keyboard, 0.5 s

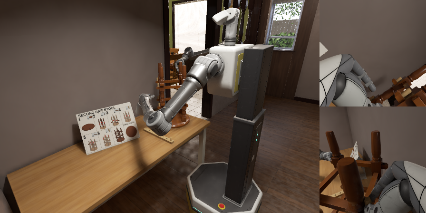R 173 373 1710, 4 79 -61, -100 1 -4, 0, tips 17 39 133, 17 61 135, 7 48 67, -11 46 60. L -90 479 1371, 65 0 76, 76 0 -66, 14, tips 15 -30 134, 16 -72 136, 7 -47 80, -11 -44 71. Base. Camera 1411, -2 39 92, 100 4 0

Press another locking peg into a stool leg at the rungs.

R> a3 r3 L> x1
